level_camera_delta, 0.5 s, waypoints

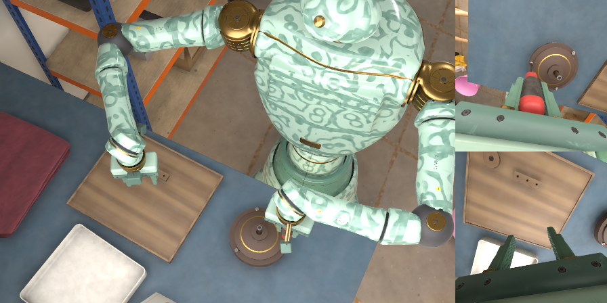R -275 1356 579, 0 100 0, 100 0 6, 58. L 100 1355 440, 0 100 0, -92 0 40, 29. Base. Camera 1545, -3 90 44, 100 4 0

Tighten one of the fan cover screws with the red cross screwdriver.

R500500500 L502501499500636500490 B500500500
